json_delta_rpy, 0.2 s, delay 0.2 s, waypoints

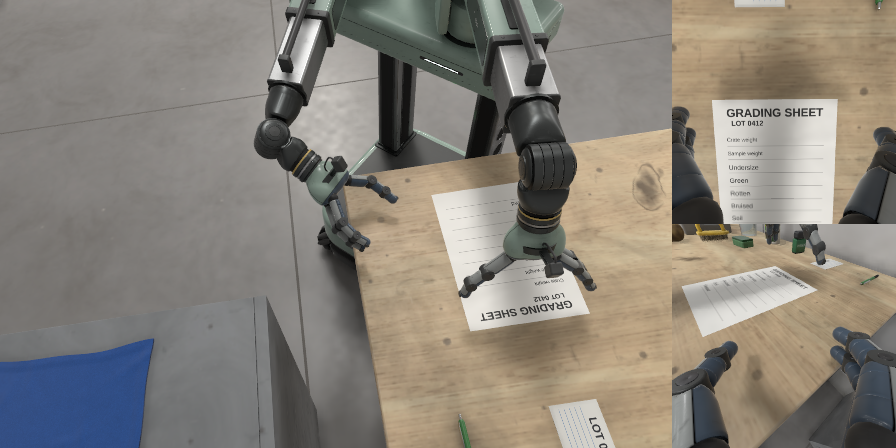R 533 248 954, -9 90 -44, 98 15 10, 105, tips 0 -61 146, 12 61 147, -12 61 147. L 519 540 972, 22 22 -95, 66 -75 -2, 126, tips 0 100 128, 12 -99 131, -12 -99 131. Camera 969 571 1770, -39 -39 -83, -61 79 -8

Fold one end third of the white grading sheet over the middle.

{"right": {"position": {"x": 0.1, "y": 0.7, "z": -0.9}, "rotation": {"roll": 0.0, "pitch": -0.4, "yaw": 0.3}, "thumb": {"thumb_x": 0.0, "thumb_y": -0.2, "thumb_z": -0.1}, "index": {"index_x": 0.0, "index_y": 0.2, "index_z": -0.2}, "middle": {"middle_x": 0.0, "middle_y": 0.2, "middle_z": -0.2}}, "left": {"position": {"x": -5.8, "y": 6.9, "z": -17.5}, "rotation": {"roll": 0.1, "pitch": 0.4, "yaw": -0.5}, "thumb": {"thumb_x": 0.0, "thumb_y": -21.8, "thumb_z": 14.1}, "index": {"index_x": 0.0, "index_y": 19.0, "index_z": 10.6}, "middle": {"middle_x": 0.0, "middle_y": 19.0, "middle_z": 10.6}}}
